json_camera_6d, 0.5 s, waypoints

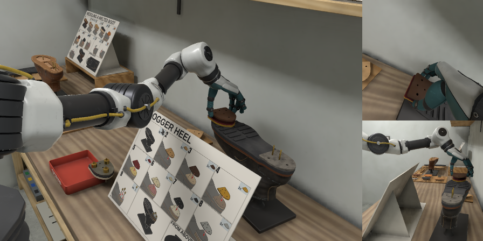R 132 -32 1070, -1 89 45, 89 -19 40, 66, tips 13 6 125, 21 86 126, 4 87 125, -12 107 122, -28 104 102. Base. Camera 658, 4 -90 -44
{"arm": {"position": [0.132, -0.032, 1.070], "rotation": [-0.448, -0.408, 0.796, 0.894, -0.194, 0.403], "gripper": 0.066, "thumb": [0.013, 0.006, 0.125], "index": [0.021, 0.086, 0.126], "middle": [0.004, 0.087, 0.125], "ring": [-0.012, 0.107, 0.122], "little": [-0.028, 0.104, 0.102]}, "base": [0.000, 0.000, 0.000]}

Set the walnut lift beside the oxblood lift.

{"arm": {"position": [0.131, -0.025, 1.073], "rotation": [-0.448, -0.407, 0.796, 0.894, -0.194, 0.404], "gripper": 0.051, "thumb": [0.013, 0.016, 0.125], "index": [0.021, 0.081, 0.126], "middle": [0.004, 0.082, 0.124], "ring": [-0.012, 0.106, 0.122], "little": [-0.028, 0.104, 0.102]}, "base": [0.000, 0.000, 0.000]}
